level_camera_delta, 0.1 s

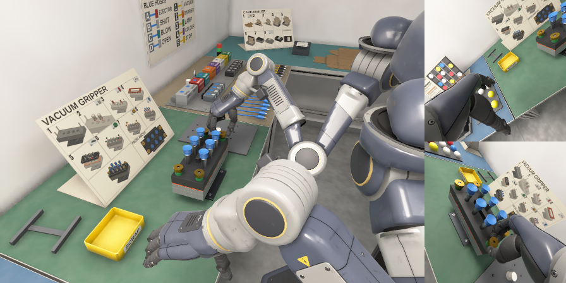R 35 474 726, 0 100 0, -98 0 -19, 18, tips 16 29 124, 24 63 125, 6 61 125, -10 41 57, -22 41 52. L -30 411 248, 0 100 0, 92 0 -40, 96, tips 15 12 123, 21 -106 124, 4 -106 125, -13 -107 122, -28 -104 102. Base. Camera 1411, 0 57 82, 100 0 0

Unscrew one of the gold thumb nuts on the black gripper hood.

R500498500500500500485t499519494i498491497m500491497r500500499l500500499 L500500500 B500500500
